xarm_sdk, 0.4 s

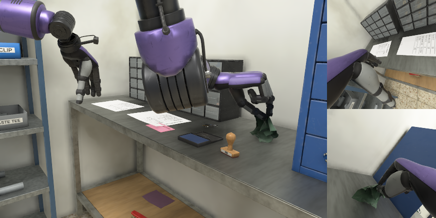R 636 -789 984, 0 -56 -83, 0 -83 56, 0, tips 27 72 216, 29 96 218, 12 79 110, -17 75 98, -39 74 89. L 765 -24 1009, 0 0 -100, -100 0 0, 168, tips 26 19 216, 37 -182 218, 7 -183 219, -22 -184 213, -49 -181 180. Camera -349 -502 1207, 97 11 -22, 11 -99 1
right.set_servo_cartesian([635.7, -789.1, 984.2, 145.8, -0.2, 0.0])
right.set_gripper_position(0)
right.move_thumb(26.8, 71.7, 215.6)
right.move_index(28.5, 96.4, 217.6)
right.move_middle(11.7, 79.2, 109.9)
right.move_ring(-17.3, 74.8, 97.8)
right.move_little(-38.5, 73.7, 89.1)
left.set_servo_cartesian([764.6, -23.8, 1008.8, 180.0, -0.1, -90.0])
left.set_gripper_position(850)
left.move_thumb(26.4, 18.6, 216.2)
left.move_index(36.8, -182.5, 218.3)
left.move_middle(7.0, -183.1, 219.2)
left.move_ring(-21.9, -183.9, 212.8)
left.move_little(-49.0, -180.8, 180.0)

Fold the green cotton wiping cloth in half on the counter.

right.set_servo_cartesian([639.4, -798.5, 975.0, 151.0, 0.1, 0.9])
right.set_gripper_position(1)
right.move_thumb(28.0, 86.6, 210.4)
right.move_index(31.0, 80.9, 212.0)
right.move_middle(11.6, 79.3, 110.0)
right.move_ring(-17.5, 74.5, 97.7)
right.move_little(-37.5, 72.9, 89.4)
left.set_servo_cartesian([764.5, -23.7, 1008.8, 180.0, 0.0, -90.0])
